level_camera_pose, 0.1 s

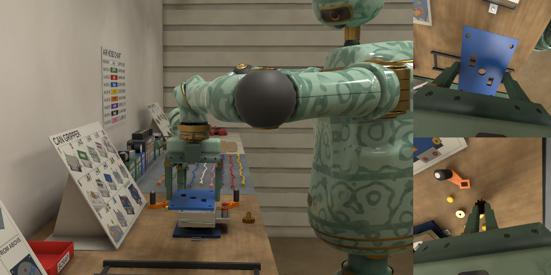R -77 326 1400, -1 100 0, 18 0 98, 13. L -28 236 946, -2 100 -1, 100 2 -4, 92. Base. Camera 384, 0 12 99, 100 0 0
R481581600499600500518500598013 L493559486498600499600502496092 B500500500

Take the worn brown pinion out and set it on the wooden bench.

R479586606499600500521500598000 L493559486498600499600502496081
